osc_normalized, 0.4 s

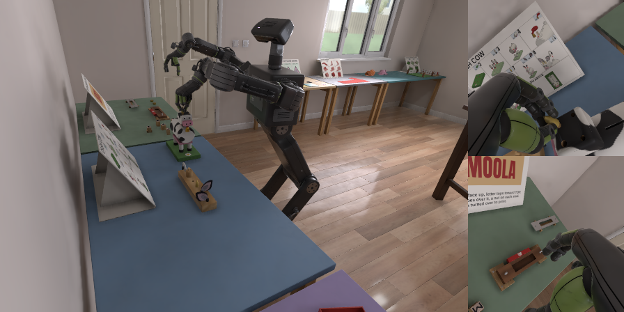R 448 -516 331, 6 -7 -100, 64 -76 9, 76, tips 15 1 124, 24 92 125, 6 92 125, -10 41 66, -22 39 60. L 453 -28 254, 6 -1 -100, -97 -24 -6, 0, tips 15 -39 123, 25 -57 126, 6 -50 124, -10 -43 56, -22 -42 51. Base. Camera 617 1206 650, -29 -84 -46, -95 30 6

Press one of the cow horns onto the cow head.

[0.000, 0.000, 0.000, 0.000, 0.000, 0.000, -0.58, 0.000, 0.000, 0.000, 0.000, 0.000, 0.000, 0.000, 0.000, 0.000, 0.000, 0.000, 0.000, 0.000, 0.000, 0.000, 0.005, -0.001, -0.047, -0.016, 0.013, 0.000, 1.00, 0.000, 0.000, 0.000, 0.000, 0.000, 0.000, 0.000, 0.000, 0.000, 0.000, 0.000, 0.000, 0.000, 0.000, 0.000, 0.000, 0.000, 0.000]
